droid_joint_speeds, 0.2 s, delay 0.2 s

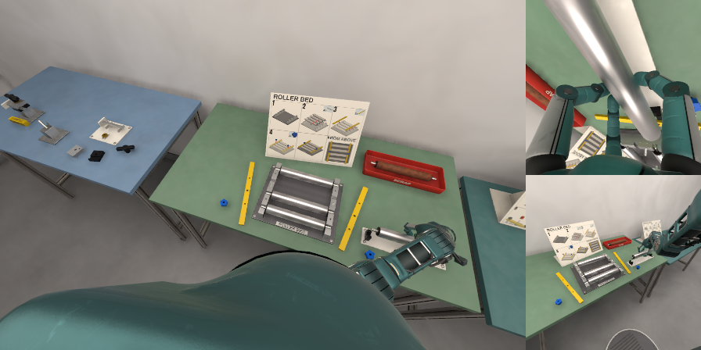R joints 44 33 52 3 -32 -161, 537 -381 80, 34 2 -94, -51 84 -17, 27, tips 0 -12 148, 35 20 153, -11 6 148. Torso joints 828. Base. Camera 97 25 861, 52 21 -83, 37 -93 0

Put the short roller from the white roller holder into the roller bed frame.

[-0.31, -0.40, 0.89, -0.33, -0.41, 0.49, 0.92, 0.000, 0.000, 0.000, 0.000, 0.000, 0.000, 0.000, 0.000, 0.000, 0.000, 0.000, 0.000, 0.00]
